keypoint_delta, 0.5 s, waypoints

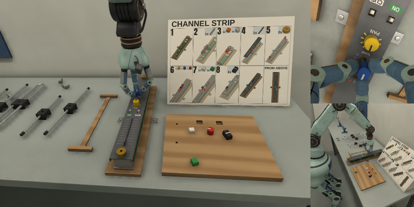R -74 330 565, 1 100 -1, -96 1 26, 16, tips 0 -14 146, 15 9 145, -14 8 146. Base. Camera 404, -3 56 83, 100 5 0

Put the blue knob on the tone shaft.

R507490496513500498486501503t500491500i507504500m495504500
